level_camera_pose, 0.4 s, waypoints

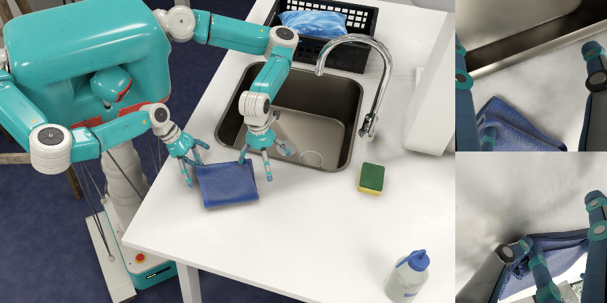R -90 1001 838, 55 82 -15, 79 -57 -24, 0, tips 0 -7 126, 76 0 122, 0 5 127, -76 0 122. L 108 987 853, 18 98 -4, 98 -17 13, 126, tips 0 73 123, 90 0 114, 0 -74 123, -95 0 110. Camera 1923, 0 75 67, 100 0 0
R478750459555582485579443476000t500500500i500500500m500500500r500500500 L527747463518598496598483513126t500500500i500500500m500500500r500500500

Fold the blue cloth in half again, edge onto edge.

R476745461554583486579444477017t500492497i520500487m500512495r481500487 L527747463518598497598482513126i504500496m500505502r498500498
